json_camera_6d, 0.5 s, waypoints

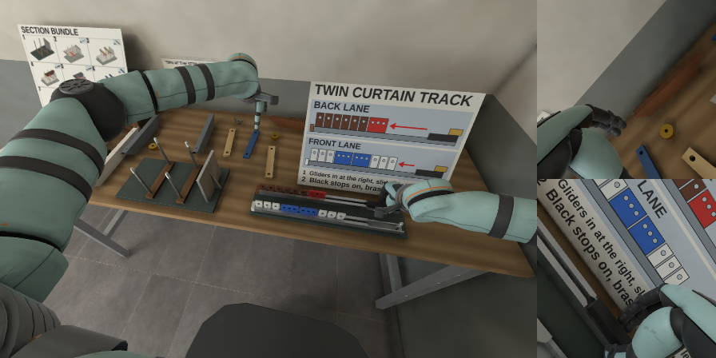R 326 73 593, 13 61 78, 14 -79 60, 26, tips 13 21 105, 18 59 106, 4 59 105. L -26 -192 670, 2 62 78, -19 77 -61, 81, tips 13 11 103, 18 -89 104, 3 -89 106. Base. Head 12 46. Camera 550, -2 -62 -78
{"right": {"position": [0.326, 0.073, 0.593], "rotation": [-0.982, -0.031, 0.187, 0.139, -0.789, 0.599], "gripper": 0.026, "thumb": [0.013, 0.021, 0.105], "index": [0.018, 0.059, 0.106], "middle": [0.004, 0.059, 0.105]}, "left": {"position": [-0.026, -0.192, 0.670], "rotation": [0.981, 0.138, -0.139, -0.194, 0.770, -0.607], "gripper": 0.081, "thumb": [0.013, 0.011, 0.103], "index": [0.018, -0.089, 0.104], "middle": [0.003, -0.089, 0.106]}, "base": [0.000, 0.000, 0.000], "head": [0.201, 0.800]}

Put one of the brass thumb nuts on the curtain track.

{"right": {"position": [0.325, 0.060, 0.578], "rotation": [-0.982, -0.034, 0.187, 0.139, -0.798, 0.587], "gripper": 0.027, "thumb": [0.013, 0.020, 0.105], "index": [0.018, 0.058, 0.106], "middle": [0.004, 0.059, 0.105]}, "left": {"position": [-0.027, -0.192, 0.669], "rotation": [0.981, 0.138, -0.139, -0.194, 0.770, -0.607], "gripper": 0.081, "thumb": [0.013, 0.010, 0.104], "index": [0.018, -0.090, 0.104], "middle": [0.003, -0.089, 0.106]}, "base": [0.000, 0.000, 0.000], "head": [0.204, 0.799]}
